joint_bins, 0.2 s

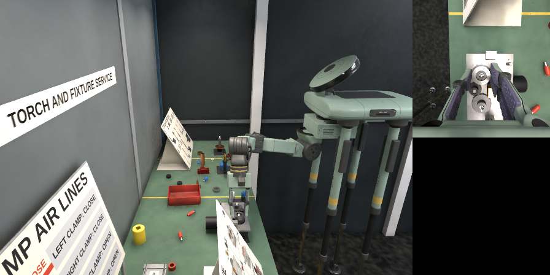R joints -17 103 -76 57 -82 91 -13, 664 537 111, 0 32 -95, 100 0 0, 37. Torso joints 615. Base. Camera 784 1391 730, 0 -94 -35, -100 0 -1

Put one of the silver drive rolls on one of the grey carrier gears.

129 127 128 129 128 127 129 60 128 128 128 128
